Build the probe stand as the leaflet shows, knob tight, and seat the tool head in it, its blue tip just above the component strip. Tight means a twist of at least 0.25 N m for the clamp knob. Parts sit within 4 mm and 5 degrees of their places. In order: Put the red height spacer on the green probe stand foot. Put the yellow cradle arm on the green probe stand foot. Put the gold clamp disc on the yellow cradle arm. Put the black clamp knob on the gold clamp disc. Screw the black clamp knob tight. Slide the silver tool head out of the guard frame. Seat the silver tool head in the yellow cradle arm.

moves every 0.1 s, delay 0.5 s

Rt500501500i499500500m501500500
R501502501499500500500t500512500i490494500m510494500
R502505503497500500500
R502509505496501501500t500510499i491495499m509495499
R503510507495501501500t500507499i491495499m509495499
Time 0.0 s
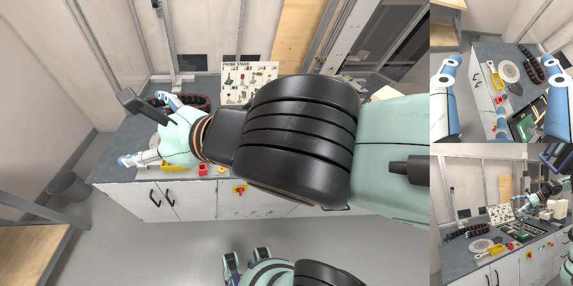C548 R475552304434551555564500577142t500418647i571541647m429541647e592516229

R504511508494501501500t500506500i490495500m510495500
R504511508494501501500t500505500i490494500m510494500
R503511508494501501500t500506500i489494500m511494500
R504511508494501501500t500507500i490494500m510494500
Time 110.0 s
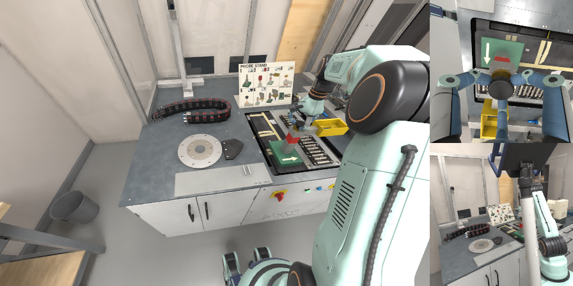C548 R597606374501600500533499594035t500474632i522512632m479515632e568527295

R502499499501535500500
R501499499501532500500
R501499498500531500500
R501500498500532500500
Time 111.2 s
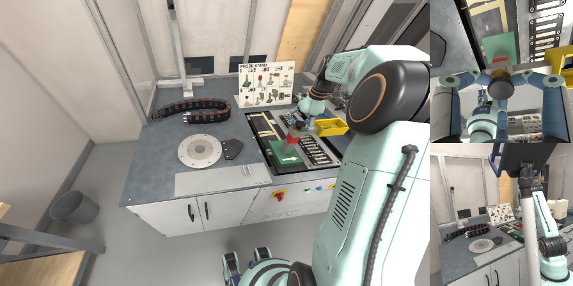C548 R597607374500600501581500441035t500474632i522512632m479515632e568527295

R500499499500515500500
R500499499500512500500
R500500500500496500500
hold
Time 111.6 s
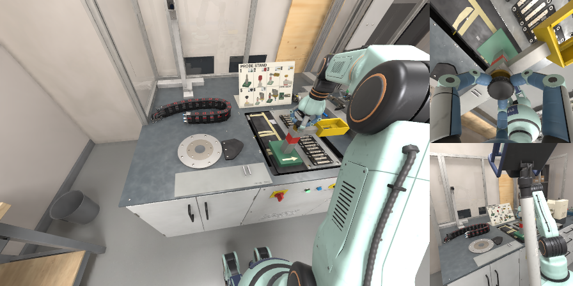C548 R597607374500600501546501411035t500474632i522512632m479515632e568527294

hold
hold
hold
R500500499500504500500t500511494i485496492m513488491
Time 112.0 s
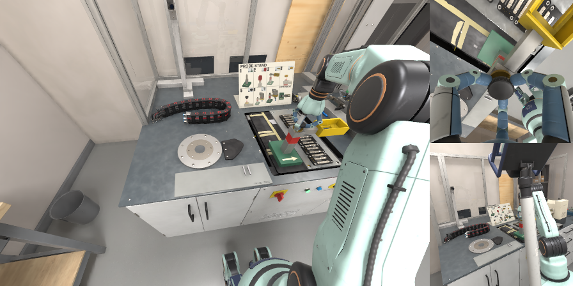C548 R597607374501600501521501402035t500474632i522511632m479515632e567527294

R500500499500509500500
R500500500500512500500t500513493i483495491m515487490
R500500500500512500500t500515492i480494489m516485488
R500500500500512499500t500516491i478493487m518484486
R500500500500511499500
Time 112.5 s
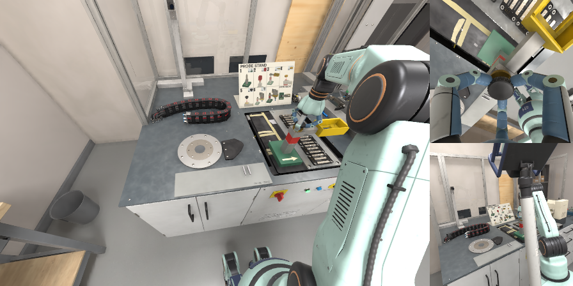C548 R597607374500600501528501404035t500474632i521513632m478514632e567527295

R499500500500509500500
R500500499500506500500
R500500499500505500500
R500500500500505500500
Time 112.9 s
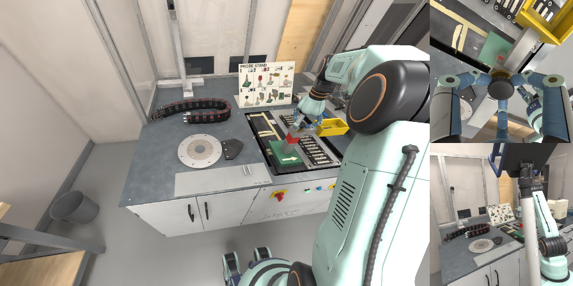C548 R597607374500600501514501401035t500474632i522512632m479515632e568527295

R500500500500505500500
R500500500500505500500
R500500500500505500500i477495487m517482487
R500500500500505500500
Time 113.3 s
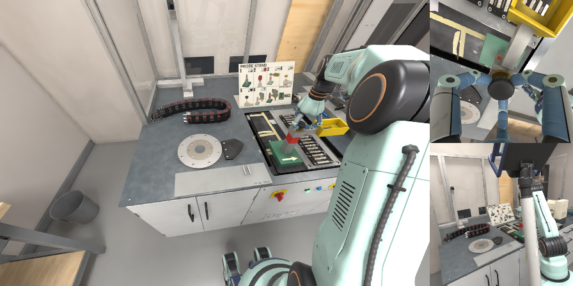C548 R597607374501600501503501400035t500474632i522512632m480516632e567527294

R500499500500505500500
R500500500500505500500
R500500500500506500500
R500500500500505500500
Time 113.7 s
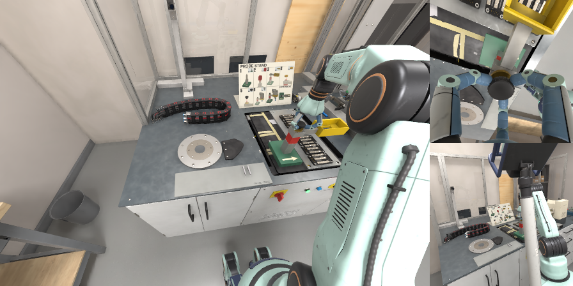C548 R597607374501600501497501400035t500475632i522511632m480516632e567527295

R500500500500504500500
R500500500500500500500
Ri476496486m516481486
hold
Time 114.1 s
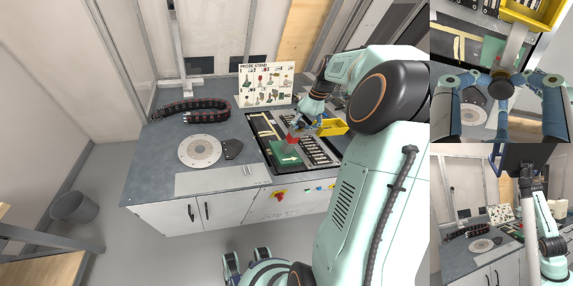C548 R597607374501600501492501400035t500475632i522512632m480516632e567527295

hold
hold
Rt500513493i481494489m515486489
Rt500505498i492498497m506494497
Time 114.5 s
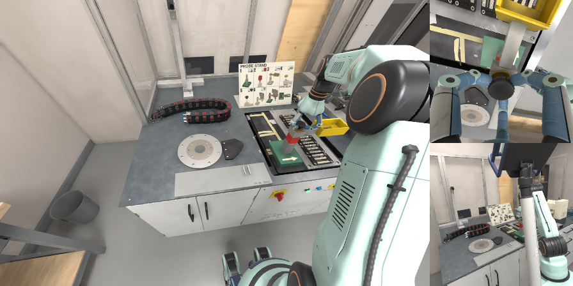C548 R597607374501600501489501401035t500475632i522512632m480516632e567527295

Rt500499500i500501500m500500501
Rt500497500i502502500m498501500
Rt500495501i503503500m496501500
Rt500493503i506505503m492501503
Rt500494502i506504503m492501503
Rt500497501i504502502m495500502
hold
Rm500499500
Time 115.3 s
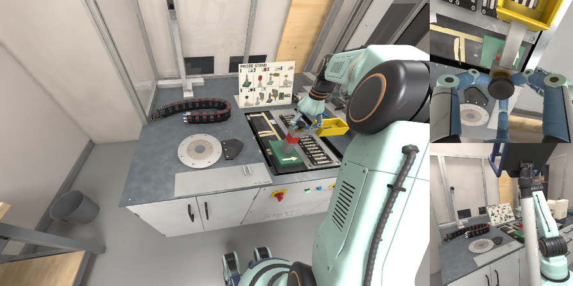C548 R597606374501600501489501401039t500472633i524513632m478517633e567527295

hold
hold
hold
R500488500500499500500t500497506i509506512m491505512
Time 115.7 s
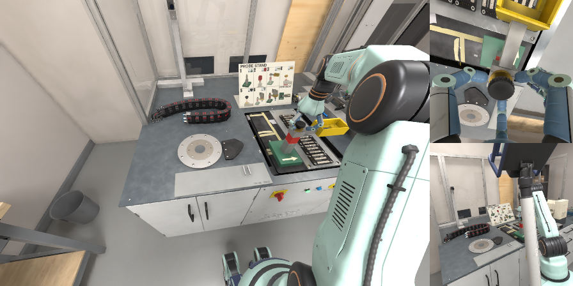C548 R597607374501600501489501401052t500466635i530517635m470517635e567527295

R499476501500498500500t500481512i514508511m486508511
R495472502501493498500i514508508m486508508
R491477504501488497500i508505502m491505502
R489483505500485497500
R489491505500483497500m498501500
R487495504501482496500
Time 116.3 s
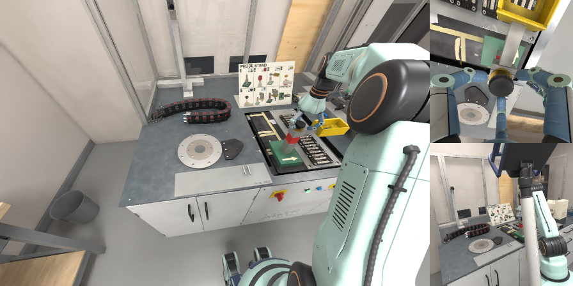C548 R597603374501600501490501401062t500463638i535520642m465520642e567527294

R485496504501480495500
R483496506501476495500
R482498507500474495500
R480499507500472493500
